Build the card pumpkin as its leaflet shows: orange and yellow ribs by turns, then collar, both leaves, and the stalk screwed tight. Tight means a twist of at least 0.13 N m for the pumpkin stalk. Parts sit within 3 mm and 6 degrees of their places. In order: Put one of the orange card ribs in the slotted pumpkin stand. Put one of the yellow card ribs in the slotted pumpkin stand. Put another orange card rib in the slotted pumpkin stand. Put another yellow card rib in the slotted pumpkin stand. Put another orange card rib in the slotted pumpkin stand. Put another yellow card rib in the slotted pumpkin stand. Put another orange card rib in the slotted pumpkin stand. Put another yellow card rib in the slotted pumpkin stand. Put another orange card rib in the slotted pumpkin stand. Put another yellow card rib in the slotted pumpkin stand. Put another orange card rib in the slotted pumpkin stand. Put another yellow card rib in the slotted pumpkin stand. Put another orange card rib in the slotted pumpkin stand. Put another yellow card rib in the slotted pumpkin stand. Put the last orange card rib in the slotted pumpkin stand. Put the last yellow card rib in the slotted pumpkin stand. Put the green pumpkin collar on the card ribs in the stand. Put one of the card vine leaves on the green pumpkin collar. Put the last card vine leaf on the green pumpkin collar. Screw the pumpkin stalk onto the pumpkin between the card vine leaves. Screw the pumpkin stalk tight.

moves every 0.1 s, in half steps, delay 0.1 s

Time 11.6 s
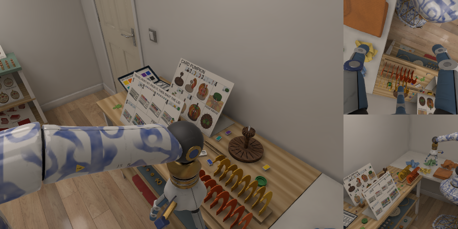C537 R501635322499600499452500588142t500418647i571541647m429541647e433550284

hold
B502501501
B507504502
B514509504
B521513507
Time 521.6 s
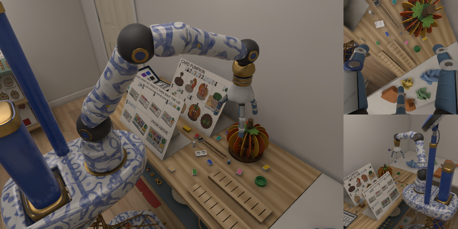C537 R551632411501600501584500445142t500418647i571541646m429541646e476550386

hold
hold
hold
hold
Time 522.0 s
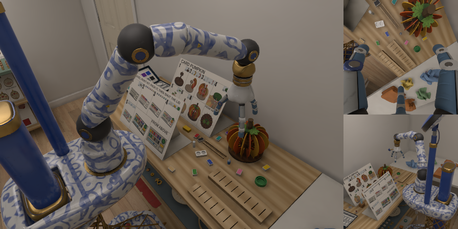C537 R551632411501600501584500445142t500418647i571541646m429541646e476551387

hold
hold
hold
hold
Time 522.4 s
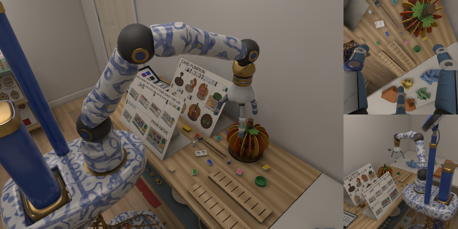C537 R551632411501600501584500445142t500418647i571541646m429541646e476551387

done
